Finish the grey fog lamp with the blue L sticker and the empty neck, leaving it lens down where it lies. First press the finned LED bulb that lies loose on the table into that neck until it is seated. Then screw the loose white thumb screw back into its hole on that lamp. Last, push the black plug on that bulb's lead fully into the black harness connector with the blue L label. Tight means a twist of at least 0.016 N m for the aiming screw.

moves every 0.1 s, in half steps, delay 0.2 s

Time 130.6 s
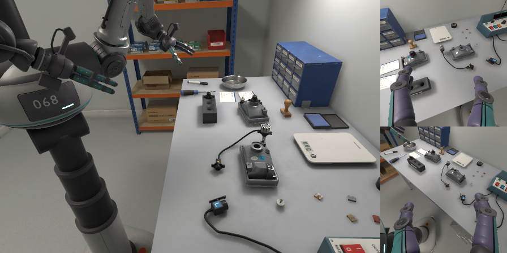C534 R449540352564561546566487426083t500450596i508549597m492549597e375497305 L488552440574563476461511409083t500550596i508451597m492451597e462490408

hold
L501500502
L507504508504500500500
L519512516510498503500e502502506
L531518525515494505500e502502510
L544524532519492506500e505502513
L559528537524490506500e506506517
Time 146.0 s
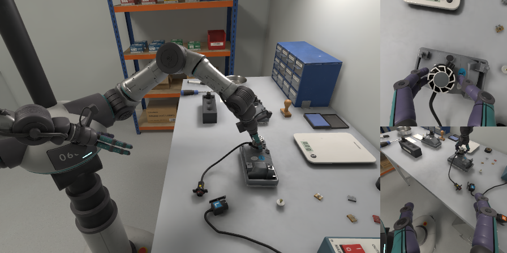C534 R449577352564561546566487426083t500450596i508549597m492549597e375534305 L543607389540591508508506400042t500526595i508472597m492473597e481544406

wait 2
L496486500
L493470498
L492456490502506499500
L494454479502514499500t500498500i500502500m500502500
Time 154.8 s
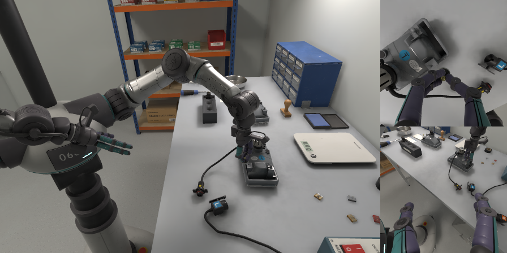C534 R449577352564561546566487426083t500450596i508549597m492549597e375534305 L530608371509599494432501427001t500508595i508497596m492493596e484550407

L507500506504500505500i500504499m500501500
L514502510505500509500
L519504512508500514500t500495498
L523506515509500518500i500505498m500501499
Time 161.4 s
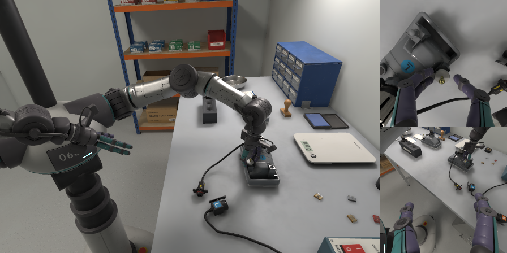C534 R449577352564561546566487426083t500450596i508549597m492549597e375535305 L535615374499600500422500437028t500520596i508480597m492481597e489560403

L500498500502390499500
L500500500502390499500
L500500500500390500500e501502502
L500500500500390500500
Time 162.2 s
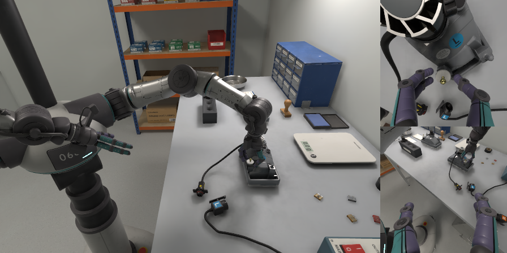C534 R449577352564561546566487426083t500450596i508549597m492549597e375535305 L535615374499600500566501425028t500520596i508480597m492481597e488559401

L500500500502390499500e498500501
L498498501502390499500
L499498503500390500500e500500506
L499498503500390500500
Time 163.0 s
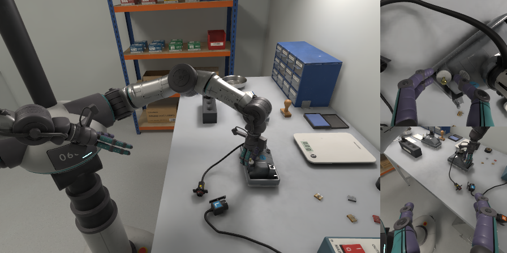C534 R449577352564561546566487426083t500450596i508549597m492549597e375534305 L535614375500600500565500576028t500520596i508480597m492481597e488559402

L498498501500390500500
L498500501500398500500e501500502
L500500500500434500500
hold
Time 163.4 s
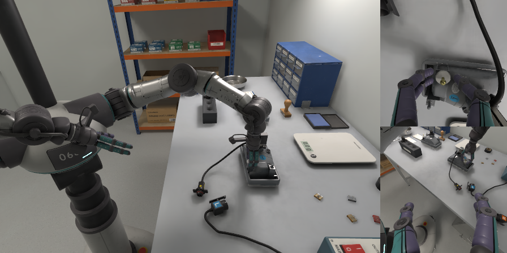C534 R449577352564561546566487426083t500450596i508549597m492549597e375534305 L535614375499600500491500600028t500520596i508480597m492481597e488559402

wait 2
Lt500496500i500503500m500504500
Lt500495500i500505500m500505500
Lt500495500m500505500
Lt500495500i500505500m500505500
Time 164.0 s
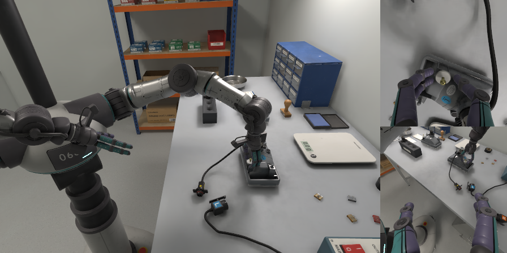C534 R449577352564561546566487426083t500450596i508549597m492549597e375534305 L535615375499600500471500596028t500520596i508480597m492481597e488559402

Lt500495500i500505500m500505500
Lt500499500i500505500m500501500
L500500500500524500500t500497499i500501500m500502499
L500500500500566500500t500493497i500504498m500505498
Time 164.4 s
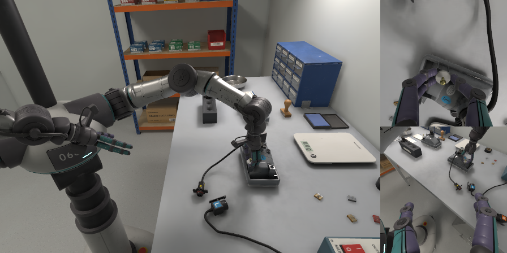C534 R449577352564561546566487426083t500450596i508549597m492549597e375534305 L535615375499600500472500596018t500515597i508486597m492485597e488559402

L500500500500598500500t500489496i500506498m500508498
L500498500500610500500t500491497i500505498m500506498
L499498498500612500500m500506498
L499500498498612501500
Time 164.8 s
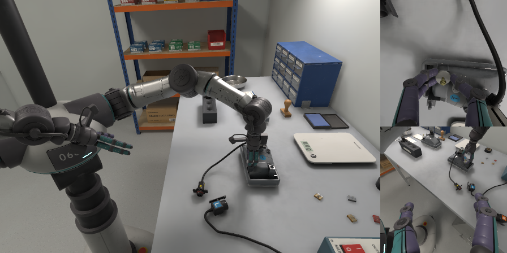C534 R449577352564561546566487426083t500450596i508549597m492549597e375534305 L535615375499600500502500600017t500515596i508487597m492486597e489560403

L499500498498612501500
L499498498500612500500
L499498498500612500500t500490496m500506498
L499500498498610501500i500505498
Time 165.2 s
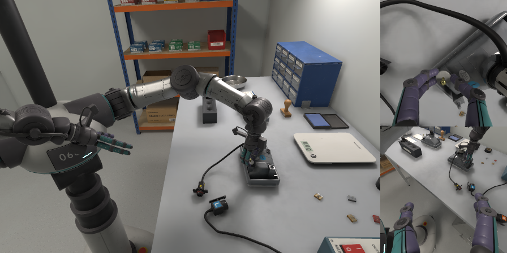C534 R449577352564561546566487426083t500450596i508549597m492549597e375534305 L535615375499600500574501567016t500514596i508487596m492486597e490562404

L499500498498610501500
L499498498500612500500m500507498
L500498500500612500500
L498500501500612500500
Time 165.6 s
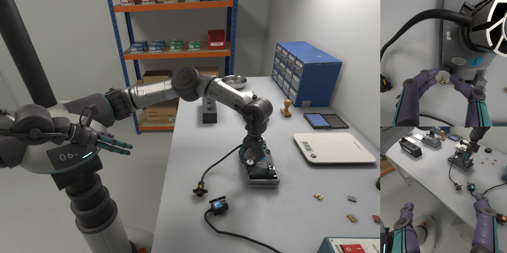C534 R449577352564561546566487426083t500450596i508549597m492549597e375534305 L535615374499600500598501482016t500514596i508487596m492486597e490564405

L497500499498612501500
L497498499498612501500
L498498501500610500500
L498500501500610500500
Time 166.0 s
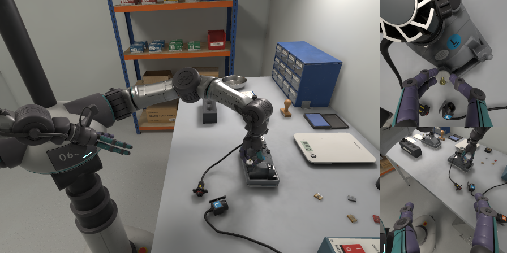C534 R449577352564561546566487426083t500450596i508549597m492549597e375534305 L535615374499600500554501416016t500514596i508487596m492486597e490565406

L498500501500612500500
L498500501498612501500
L498500501498612501500
L501500502500612500500
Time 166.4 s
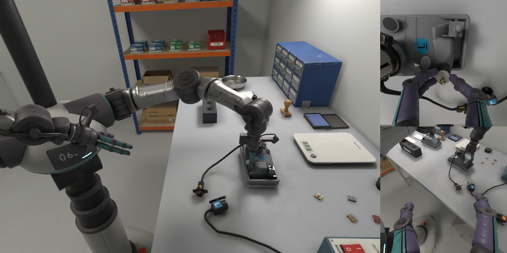C534 R449577352564561546566487426083t500450596i508549597m492549597e375534305 L535615374499600500476500403016t500514596i508487596m492486597e491566407

L501500502500610500500
L499498503498610501500
L499500503498612501500
L501500502500612500500
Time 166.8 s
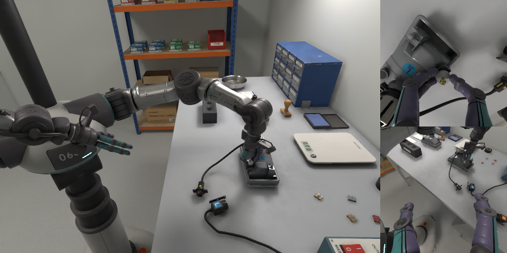C534 R449577352564561546566487426083t500450596i508549597m492549597e375534305 L535615374499600500413500451016t500514596i508487596m492486597e491567407

L501500502500588500500t500496499i500503500m500504499
L501500502500544500500t500499500i500500501m500500501
Lt500501500i500499500m500499500
hold
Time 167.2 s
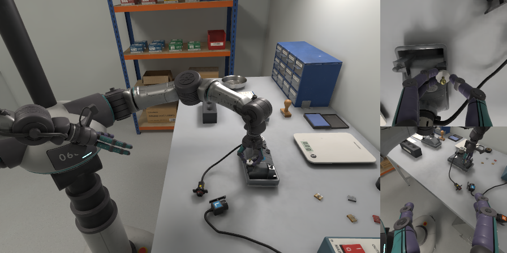C534 R449577352564561546566487426083t500450596i508549597m492549597e375534305 L535615375499600500403499524016t500514596i508487596m492486597e491568408

Lt500501499i500499499m500499499
Li500499500m500498500
Lt500503500i500496500m500496500
hold
Li500498500
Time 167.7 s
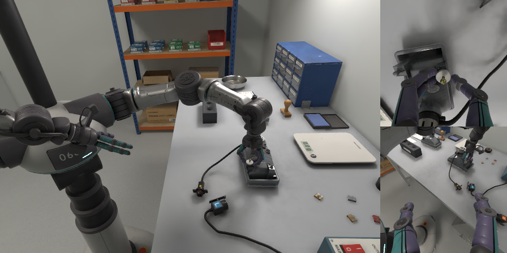C534 R449577352564561546566487426083t500450596i508549597m492549597e375534305 L535615375499600500404499529020t500516596i508485596m492484597e491568408

Li500499500
L499498498500476500500t500501500
L499498498500432500500i500499500
L500500500500402500500
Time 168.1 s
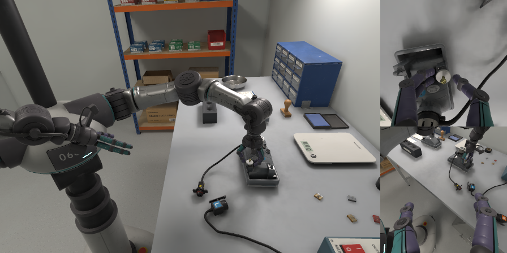C534 R449577352564561546566487426083t500450596i508549597m492549597e375534305 L535615375499600500404499527025t500519596i508482596m492481597e491568408

L500500500500392500500
L500500500502390499500
L499500498502388499500
L499500498502388499500e496490495
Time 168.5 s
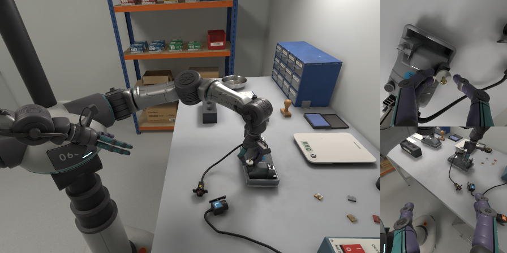C534 R449577352564561546566487426083t500450596i508549597m492549597e375534305 L535615374499600500409499459026t500519596i508481596m492481597e491567408

L500498500500388500500
L500498500499388498500
L500500500502390499500
L502500499502390499500
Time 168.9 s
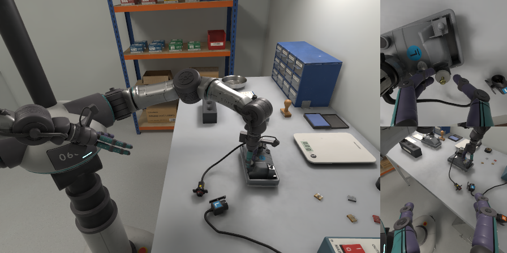C534 R449577352564561546566487426083t500450596i508549597m492549597e375534305 L535615374499600500458500409026t500519596i508481596m492481597e491566407

L502500499500388500500
L501498502500388500500
L501498502500388500500
L501500502502390499500
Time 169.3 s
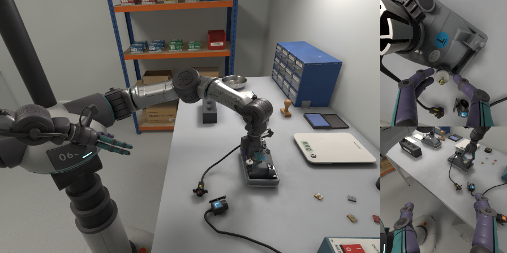C534 R449577352564561546566487426083t500450596i508549597m492549597e375534305 L535615374500600500537500407026t500519596i508481596m492481597e490565406

L500500500502390499500
L498498501500388500500
L498498501500388500500
L499500503500388500500
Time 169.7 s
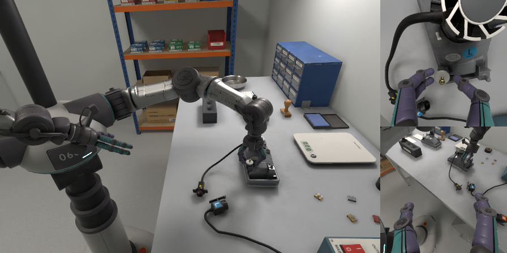C534 R449577352564561546566487426083t500450596i508549597m492549597e375534305 L536615374500600500596500473026t500519596i508481596m492481597e490564405

L501500502500390500500e496488491
L500500500502390499500
L498498501502388499500
L498498501500388500500
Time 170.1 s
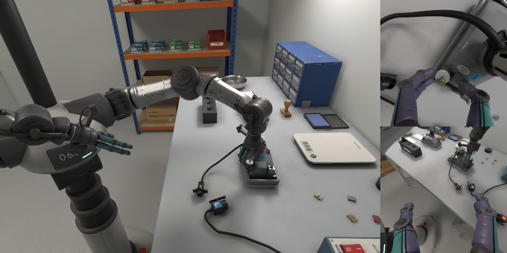C534 R449577352564561546566487426083t500450596i508549597m492549597e375534305 L536615375500600500586500551026t500519596i508481596m492481597e490562405

L498500501500390500500
L498500501500390500500
L498500501500388500500
L500498500500388500500
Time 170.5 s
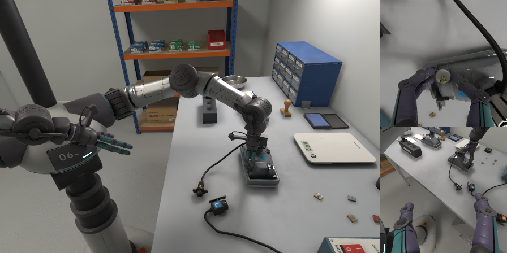C534 R449577352564561546566487426083t500450596i508549597m492549597e375534305 L535615375499600500522500598026t500519596i508481596m492481597e489560403

L500498500502388499500
L500500500502414499500
L498500501500456500500
hold
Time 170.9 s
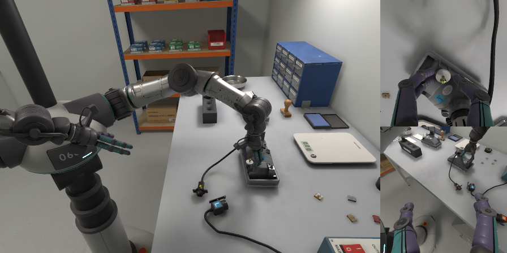C534 R449577352564561546566487426083t500450596i508549597m492549597e375534305 L535615375500600500445499584026t500519596i508481596m492481597e488559402

hold
hold
L499500498
L497500499t500498500i500501500m500502500
L497500499t500495500i500504500m500506500
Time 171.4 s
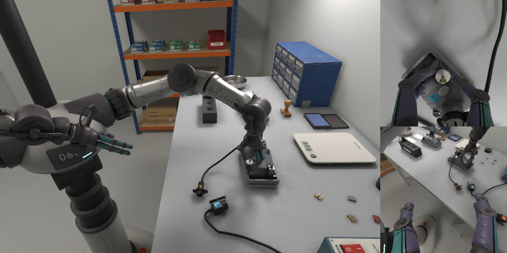C534 R449577352564561546566487426083t500450596i508549597m492549597e375534305 L535615375499600500436499577026t500519596i508481596m492481597e488559401

hold
Lt500495500i500504500m500506500
Lt500495500i500504500m500501499
Lt500500499i500504500m500501499
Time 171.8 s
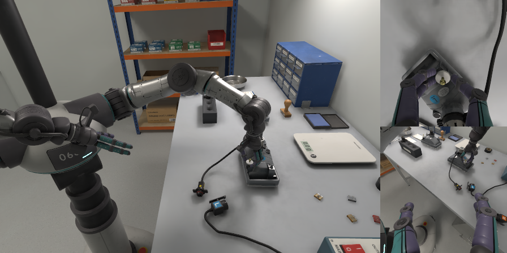C534 R449577352564561546566487426083t500450596i508549597m492549597e375534305 L535615375499600500436500577019t500515596i508485596m492485597e488558401

L498500501500508500500t500500499i500505500
L500500500500546500500t500495498i500502499m500505499
L500498500500586500500t500491497i500504498m500508498
L500498500500606500500t500490497i500505498m500509498
L500500500498610501500i500506498m500507498
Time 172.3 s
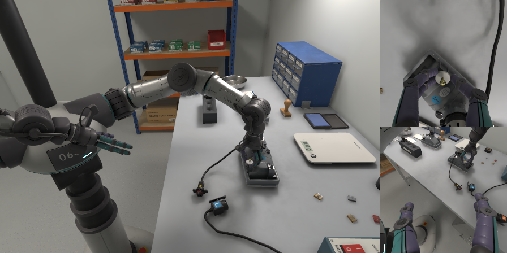C534 R449577352564561546566487426083t500450596i508549597m492549597e375534305 L535615375499600500441500581018t500515596i508486597m492485597e488559402

L500500500498612501500m500507498
L500500500500612500500i500505499
L500500500500610500500
L501500497500610500500
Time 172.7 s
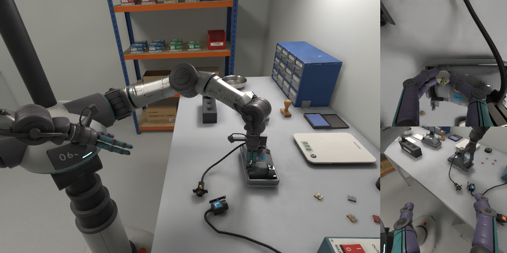C534 R449577352564561546566487426083t500450596i508549597m492549597e375534305 L535615375499600500524500597016t500514596i508487596m492486597e489560404

L501500497500612500500
L499500498498612501500
L499500498498612501500
L499500498500612500500
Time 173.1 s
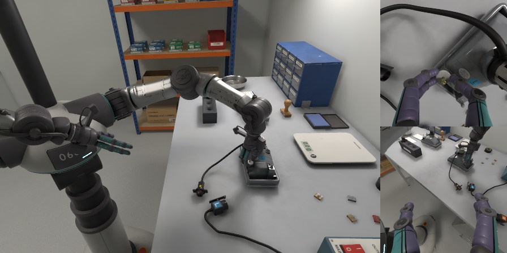C534 R449577352564561546566487426083t500450596i508549597m492549597e375534305 L535615375500600500587500550015t500514596i508487597m492487597e490562405

L499500498500610500500
L499500498500610500500
L497500499500612500500
L497500499498612501500
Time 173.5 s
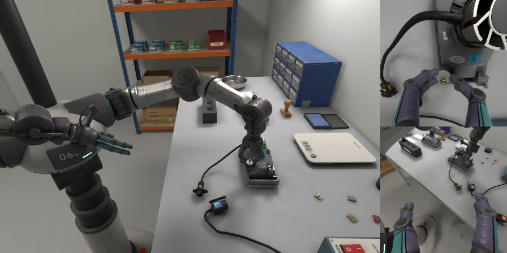C534 R449577352564561546566487426083t500450596i508549597m492549597e375534305 L535615374500600500596500471015t500514596i508487597m492487597e490564406

L497500499498612501500
L497500499500610500500
L497500499500610500500
L497500499500612500500
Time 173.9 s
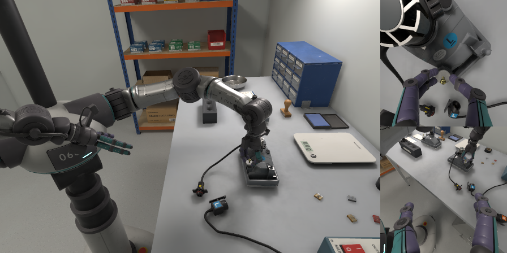C534 R449577352564561546566487426083t500450596i508549597m492549597e375534305 L535615374499600500545500410015t500514596i508487597m492487597e490565407

L498500501500612500500
L498500501500612500500
L498500501498610501500
L498500501498610501500
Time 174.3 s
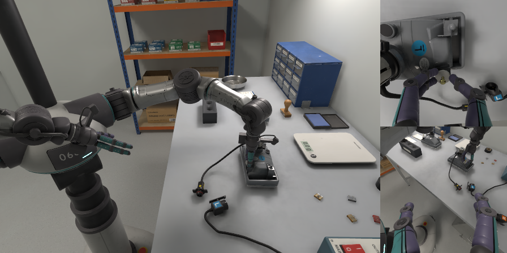C534 R449577352564561546566487426083t500450596i508549597m492549597e375534305 L535615374500600500475500403015t500513596i508487597m492486597e491566408

L499500503500612500500
L501500502500612500500
L501500502500612500500
L501500502500604500500t500493498i500504499m500506498
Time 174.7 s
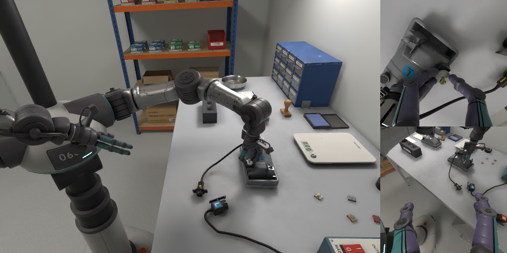C534 R449577352564561546566487426083t500450596i508549597m492549597e375534305 L534615374500600500413500451015t500513596i508487597m492486597e491567408

L501500502500566500500t500498499i500501499m500502499
Lt500501500i500499500m500499500
L501500502500504500500
Li500499500m500499500
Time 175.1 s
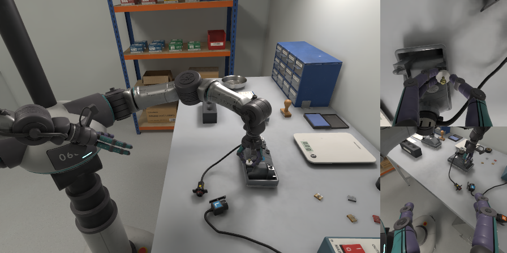C534 R449577352564561546566487426083t500450596i508549597m492549597e375534305 L534615374500600500404500527016t500514596i508487597m492486597e491568409

Lt500501500i500498500m500498500
Lt500503500i500496500m500496500
Lt500504500i500496500m500496500
hold
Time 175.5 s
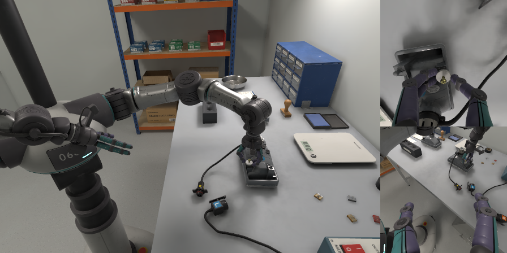C534 R449577352564561546566487426083t500450596i508549597m492549597e375534305 L535615374500600500404500529019t500516596i508485597m492485597e491568409

Lt500501500i500498500
L499500498500492500500
L499500498500456500500
L500500500500414500500
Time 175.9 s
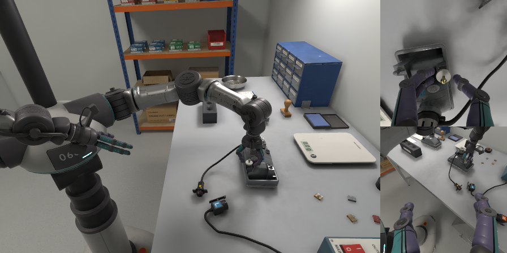C534 R449577352564561546566487426083t500450596i508549597m492549597e375534305 L535615375500600500404500529026t500519596i508482597m492481597e491568409

L500498500500394500500
L499498498500390500500
L499500498502388499500t500501500e496490495
L500500500502388499500
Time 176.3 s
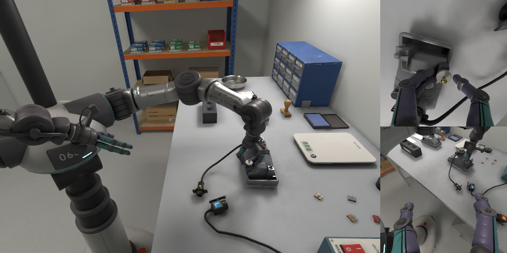C534 R449577352564561546566487426083t500450596i508549597m492549597e375534305 L535615374499600500401499488026t500519596i508481597m492481597e491568408

L500498500500388500500
L500500500500390500500
L500500500500390500500
L500500500502388499500
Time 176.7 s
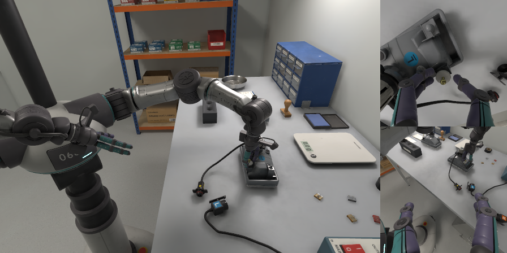C534 R449577352564561546566487426083t500450596i508549597m492549597e375534305 L535615374499600500441500419027t500520596i508481597m492481597e491566407

L500498500502388499500
L500498500500388500500
L500500500500390500500
L501500502502390499500
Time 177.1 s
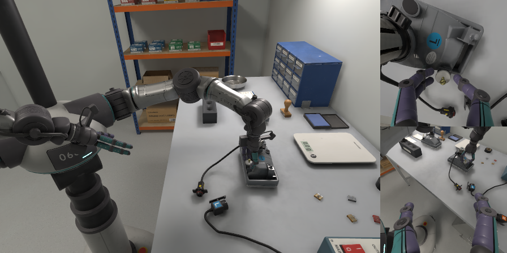C534 R449577352564561546566487426083t500450596i508549597m492549597e375534305 L535615374499600500528500404027t500520596i508481597m492481597e490565407

L501498502502388499500
L501498502500388500500
L500500500500388500500
L500500500502388499500e496490491
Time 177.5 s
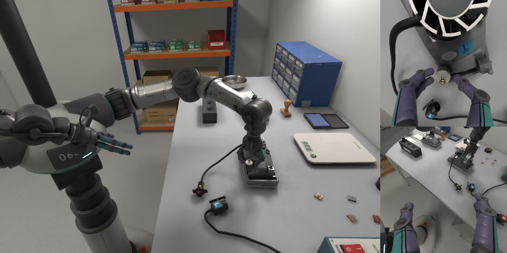C534 R449577352564561546566487426083t500450596i508549597m492549597e375534305 L535615374500600500589501454027t500520596i508481597m492481597e490564406

L498500501502390499500
L499498503500390500500
L499500503500388500500
L500500500500388500500
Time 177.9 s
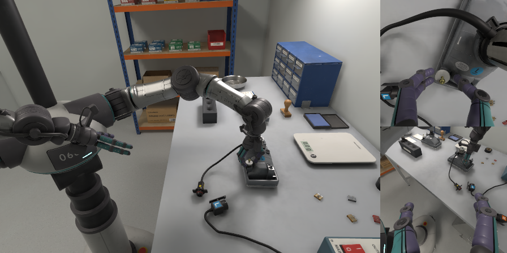C534 R449577352564561546566487426083t500450596i508549597m492549597e375534305 L535615374500600500594500533027t500520596i508481597m492481597e490562405

L500498500500390500500
L498498501500390500500
L498500501502388499500
L498500501502388499500
